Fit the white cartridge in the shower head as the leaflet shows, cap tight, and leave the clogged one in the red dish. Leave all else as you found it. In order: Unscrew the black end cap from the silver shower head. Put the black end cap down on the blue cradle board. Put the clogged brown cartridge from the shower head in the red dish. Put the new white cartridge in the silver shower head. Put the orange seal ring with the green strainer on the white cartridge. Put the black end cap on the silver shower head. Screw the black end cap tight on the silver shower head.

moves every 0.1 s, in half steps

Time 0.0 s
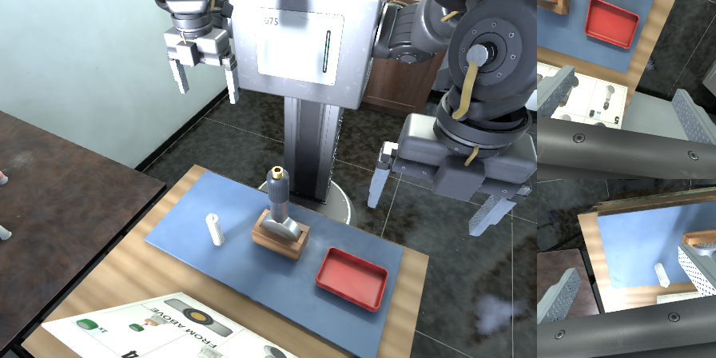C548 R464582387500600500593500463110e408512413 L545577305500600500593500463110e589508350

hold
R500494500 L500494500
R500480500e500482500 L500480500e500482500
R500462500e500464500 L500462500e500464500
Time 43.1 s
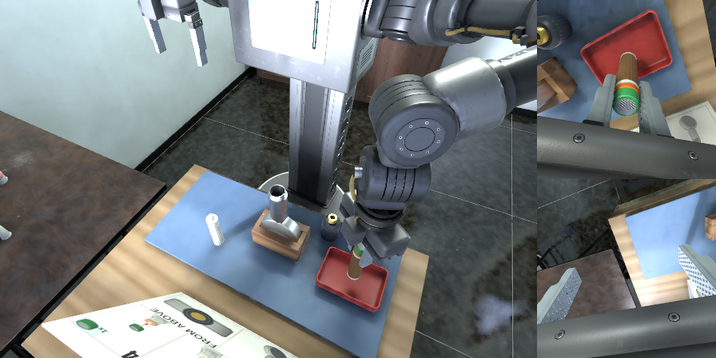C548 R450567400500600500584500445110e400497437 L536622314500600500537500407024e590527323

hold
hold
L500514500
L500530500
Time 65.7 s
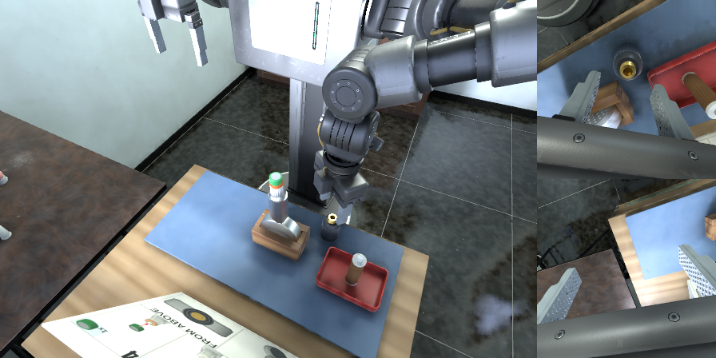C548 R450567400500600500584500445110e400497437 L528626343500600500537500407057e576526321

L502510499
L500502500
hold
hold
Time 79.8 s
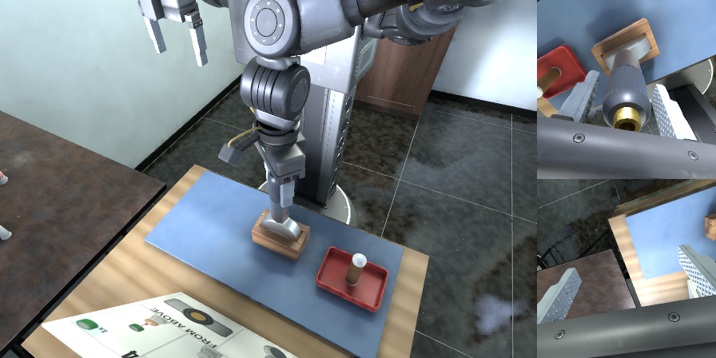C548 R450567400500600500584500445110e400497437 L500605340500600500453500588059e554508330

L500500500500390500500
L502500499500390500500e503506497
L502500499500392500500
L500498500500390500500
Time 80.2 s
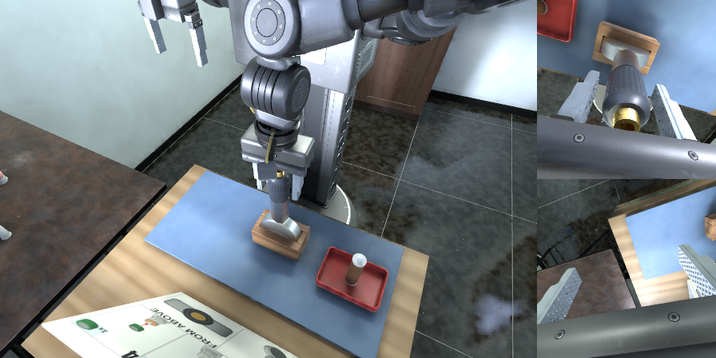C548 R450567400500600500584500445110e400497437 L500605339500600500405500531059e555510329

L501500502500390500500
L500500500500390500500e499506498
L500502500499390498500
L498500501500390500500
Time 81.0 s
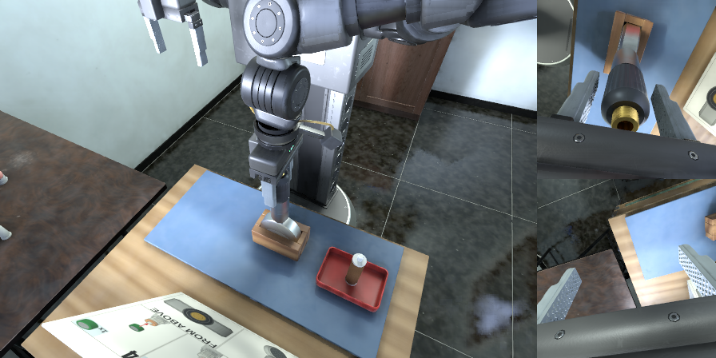C548 R450567400500600500584500445110e400497437 L500605339500600500460500408059e556514327

hold
hold
L502500499500500500460
L502500499500500500460
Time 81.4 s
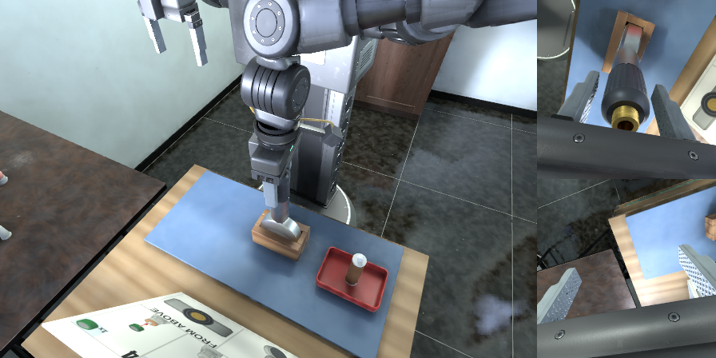C548 R450567400500600500584500445110e400497437 L500605339500600500464500407059e556514327

L500500500500500500460
hold
L501500502500500500460
L500500500500500500490
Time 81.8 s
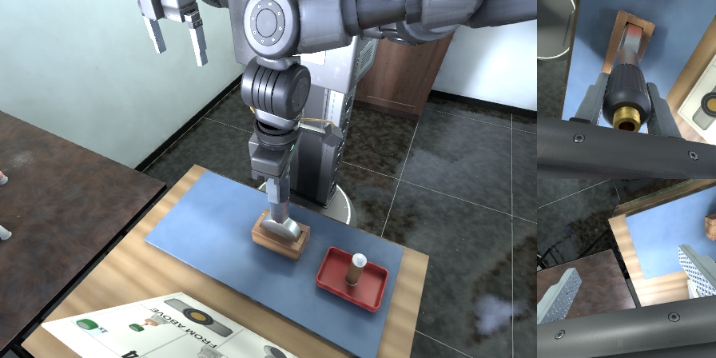C548 R450567400500600500584500445110e400497437 L500605340500600500464500407039e556514327

L500500500500504500490
L500500500500536500490
L501500502500576500500
L500500500500602500500e496490506
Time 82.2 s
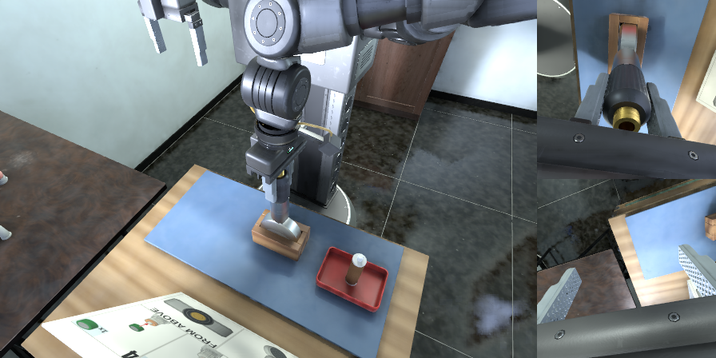C548 R450567400500600500584500445110e400497437 L500605340500600500442500419039e556514327

L500500500500610500500
L500500500500610500500
L500500500500610500500e496490506
L499500498500610500500
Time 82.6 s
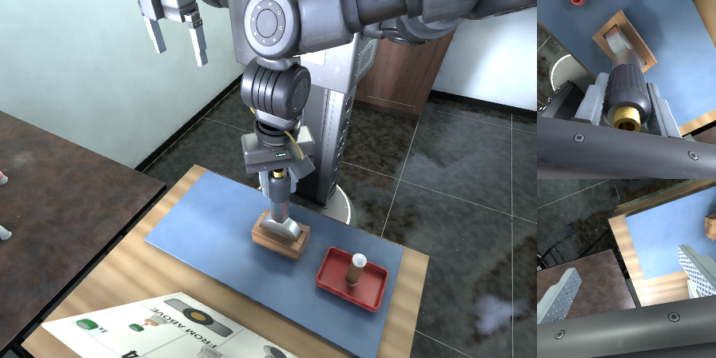C548 R450567400500600500584500445110e400497437 L500605340500600501400500492039e556512328

L499500498498610501500
L500500500498612501500e496488506
L498500501498612501500
L497500499499612503500
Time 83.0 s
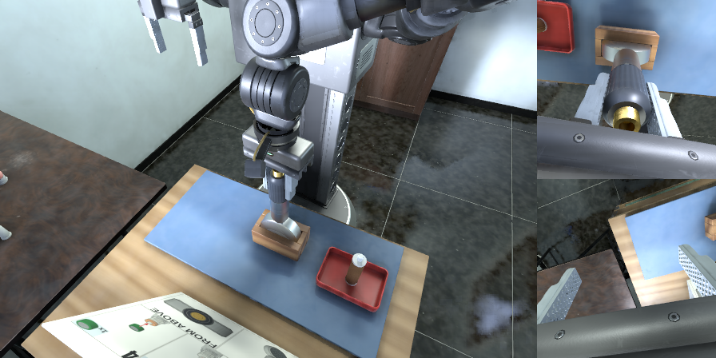C548 R450567400500600500584500445110e400497437 L500605340501600500424501565039e555510329

L497500499499608503500e501490506
L497500499499610503500
L498500501499610503500
L500500500501610502500
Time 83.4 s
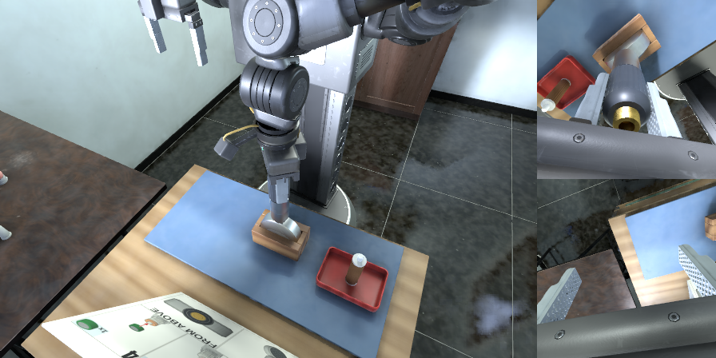C548 R450567400500600500584500445110e400497437 L500605340501600500490500600039e554508331

L499500498501610502500e502490505
L499500498501610502500
L498500501501610502500
L498500501501610502500e500490504
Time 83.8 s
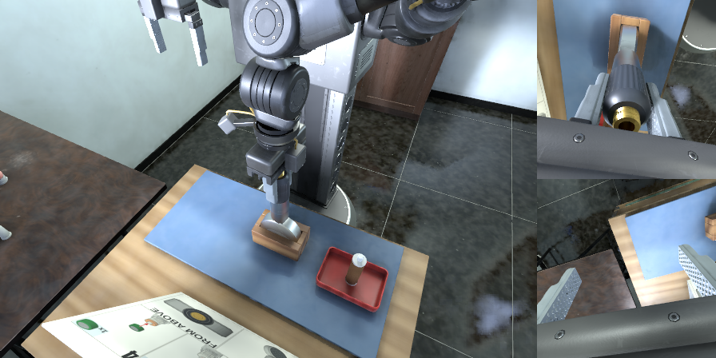C548 R450567400500600500584500445110e400497437 L500605340501600500563500578039e553506332

L498500501501610502500
L498500501501610502500
L498500501501610502500e501490506
L498500501501610502500
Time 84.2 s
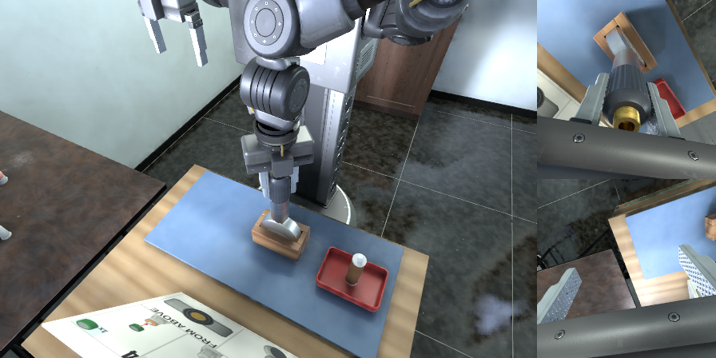C548 R450567400500600500584500445110e400497437 L500605340501600500599499511039e553504333

L498500501501608502500
L498500501501574502500
L497500499501534502500
hold
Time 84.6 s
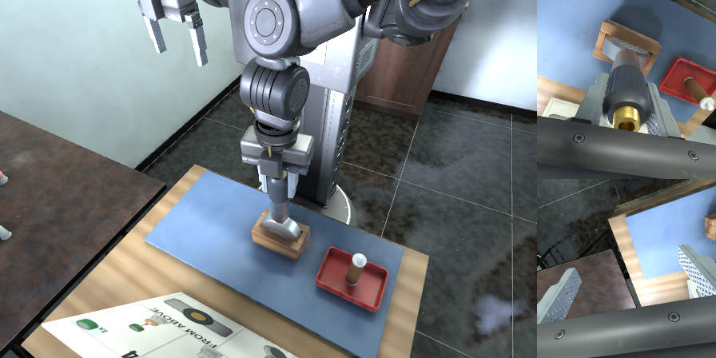C548 R450567400500600500584500445110e400497437 L500605340501600500595499468039e552503334

hold
L498500501501500502521
hold
hold
L500500500501498502500
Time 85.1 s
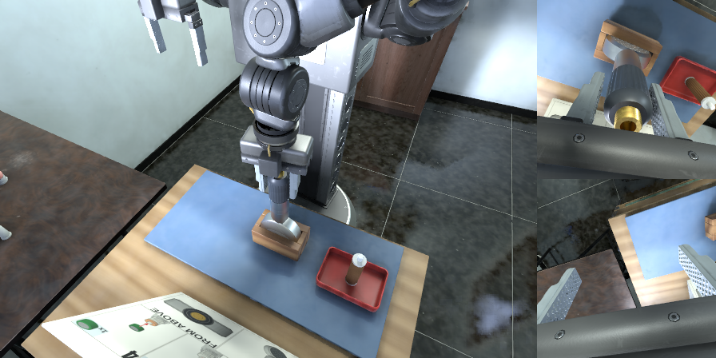C548 R450567400500600500584500445110e400497437 L500605340501600500595499468049e552503334

hold
hold
L500500500500498500500
L500500500500466500500e499498503
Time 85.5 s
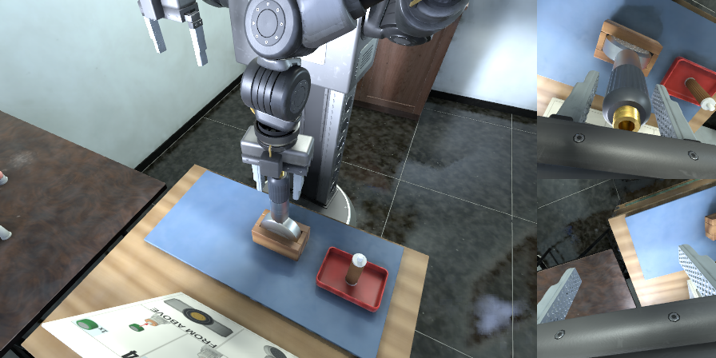C548 R450567400500600500584500445110e400497437 L500605339500600500595500468060e553503334

L500500500500424500500
L500498500500398500500
L500500500500390500500
L500500500500390500500e502508495
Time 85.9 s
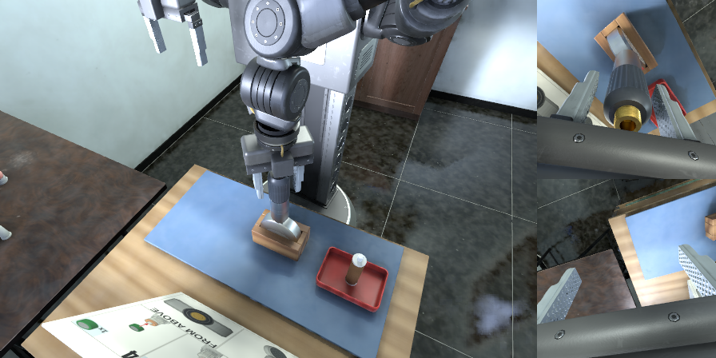C548 R450567400500600500584500445110e400497437 L500605339500600500595500530060e553505333

L500500500500390500500
L500500500500388500500
L501500502500388500500e504508494
L502500499500390500500
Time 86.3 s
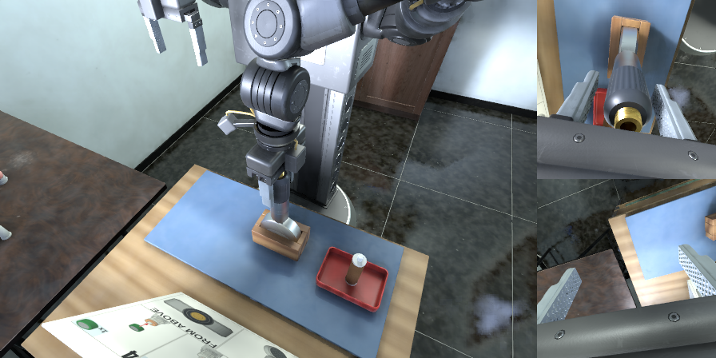C548 R450567400500600500584500445110e400497437 L500605339500600500554500584060e554506331

L500500500500392500500
L501500502500390500500
L501500502500390500500e501506497
L500500500500390500500
